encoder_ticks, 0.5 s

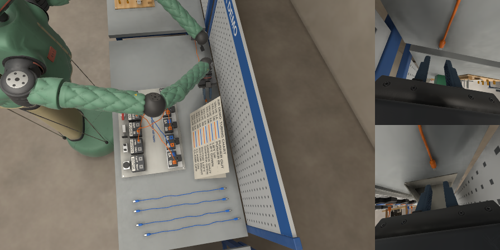R joints 80 14 -109 60 61 -101 -39, 947 -170 918, 1 -72 -70, 100 1 1, 26. L joints 85 23 -119 64 66 -92 -43, 951 328 907, 0 70 -71, -100 2 1, 32. Torso joints 824. Base. Camera 645 -789 2295, 10 31 -95, 99 -14 6
2958,2205,812,2732,2744,893,1601,26,3013,2315,697,2776,2803,1006,1558,32,824,0,0,2048

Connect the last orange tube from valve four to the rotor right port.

2931,2186,801,2687,2749,928,1600,21,2985,2303,694,2750,2792,1018,1572,21,823,0,0,2048
